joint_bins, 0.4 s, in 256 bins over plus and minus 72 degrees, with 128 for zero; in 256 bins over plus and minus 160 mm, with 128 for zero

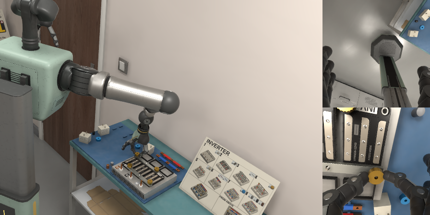R joints 72 78 -107 111 -55 -11 41, 371 -403 88, 1 10 -100, 22 97 10, 18, tips 0 -19 144, 23 77 145, 0 17 146, -23 84 143. L joints 150 37 -119 113 -84 46 -114, 438 209 547, 0 0 -100, 0 -100 0, 126, tips 0 76 145, 23 -74 147, 0 -74 147, -23 -74 147. Torso joints 923. Base. Camera -1084 -878 1239, 84 22 -49, 33 -93 14

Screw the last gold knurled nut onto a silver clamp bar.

120 130 135 133 131 117 211 6 128 127 128 128 128 128 128 129 129 128 128 128 128 128 128 128 128 128 128 255 128 128 128 128 128 128 128 128 128 128 128 128 128 128 128 128
